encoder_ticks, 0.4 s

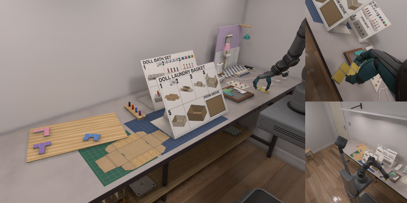R joints 48 27 -5 123 69 40 -133, 355 -213 111, 0 -1 -100, 93 37 0, 42, tips 13 10 105, 18 65 105, 3 66 105. Torso joints 595. Base. Camera -157 1038 636, 68 -56 -46, -63 -78 1
2591,2358,1992,3453,2833,2508,537,42,13,10,105,18,65,105,3,66,105,595,0,0,2048

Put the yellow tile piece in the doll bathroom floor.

2480,2481,2065,3283,2995,2307,702,27,14,22,104,18,56,104,4,61,105,595,0,0,2048
